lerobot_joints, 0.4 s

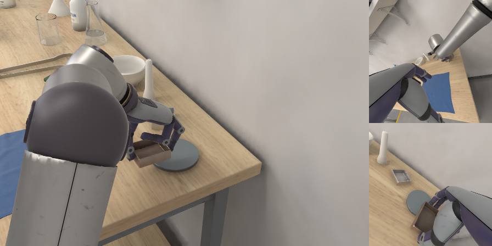R joints -8 30 97 -66 61 106, 586 -335 74, 0 0 -100, 48 -88 0, 70, tips 17 8 137, 26 94 138, 6 94 138, -11 27 71. L joints -55 13 94 -30 58 32, 391 -28 286, 0 0 -100, -86 50 0, 106, tips 17 12 136, 28 -115 137, 6 -116 138, -18 -116 134. Camera -70 -374 606, 82 -4 -58, -2 -100 4
{"right_j1.pos": -8.3, "right_j2.pos": 29.9, "right_j3.pos": 97.4, "right_j4.pos": -66.3, "right_j5.pos": 61.1, "right_j6.pos": 105.5, "right_grip.pos": 66, "right_thumb_x.pos": 17.0, "right_thumb_y.pos": 7.7, "right_thumb_z.pos": 137.0, "right_index_x.pos": 26.4, "right_index_y.pos": 94.3, "right_index_z.pos": 138.2, "right_middle_x.pos": 5.5, "right_middle_y.pos": 94.3, "right_middle_z.pos": 137.7, "right_ring_x.pos": -11.0, "right_ring_y.pos": 27.4, "right_ring_z.pos": 70.5, "left_j1.pos": -55.0, "left_j2.pos": 12.7, "left_j3.pos": 93.6, "left_j4.pos": -29.8, "left_j5.pos": 57.6, "left_j6.pos": 31.7, "left_grip.pos": 100, "left_thumb_x.pos": 16.5, "left_thumb_y.pos": 12.1, "left_thumb_z.pos": 135.8, "left_index_x.pos": 28.4, "left_index_y.pos": -114.9, "left_index_z.pos": 137.3, "left_middle_x.pos": 5.5, "left_middle_y.pos": -115.6, "left_middle_z.pos": 137.8, "left_ring_x.pos": -17.6, "left_ring_y.pos": -116.0, "left_ring_z.pos": 133.8}

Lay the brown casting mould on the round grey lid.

{"right_j1.pos": -3.8, "right_j2.pos": 35.6, "right_j3.pos": 85.1, "right_j4.pos": -64.8, "right_j5.pos": 59.9, "right_j6.pos": 96.3, "right_grip.pos": 53, "right_thumb_x.pos": 17.7, "right_thumb_y.pos": 23.1, "right_thumb_z.pos": 136.1, "right_index_x.pos": 25.5, "right_index_y.pos": 86.9, "right_index_z.pos": 138.2, "right_middle_x.pos": 5.5, "right_middle_y.pos": 85.7, "right_middle_z.pos": 136.6, "right_ring_x.pos": -10.9, "right_ring_y.pos": 27.4, "right_ring_z.pos": 70.3, "left_j1.pos": -54.9, "left_j2.pos": 12.7, "left_j3.pos": 93.6, "left_j4.pos": -29.7, "left_j5.pos": 57.7, "left_j6.pos": 31.6, "left_grip.pos": 100, "left_thumb_x.pos": 16.5, "left_thumb_y.pos": 12.1, "left_thumb_z.pos": 135.8, "left_index_x.pos": 28.4, "left_index_y.pos": -114.9, "left_index_z.pos": 137.3, "left_middle_x.pos": 5.5, "left_middle_y.pos": -115.6, "left_middle_z.pos": 137.8, "left_ring_x.pos": -17.6, "left_ring_y.pos": -116.0, "left_ring_z.pos": 133.8}
